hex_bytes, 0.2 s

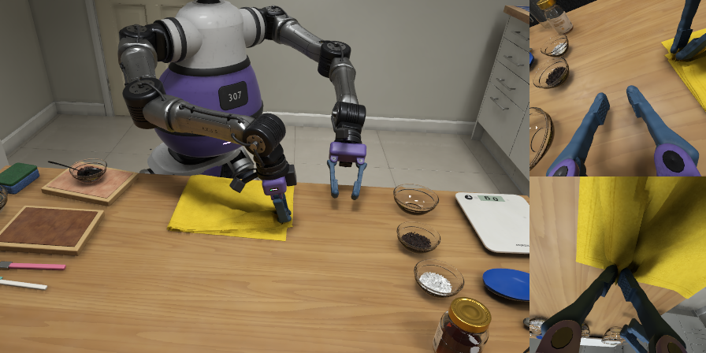R 56 582 776, 23 97 4, 4 -5 100, 3. L 204 559 840, -11 57 -81, -99 1 14, 30. Camera 1356, 1 53 85, 100 -2 0

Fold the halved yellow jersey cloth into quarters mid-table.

8037A07F37C57D9801FFF800800800800800800B45
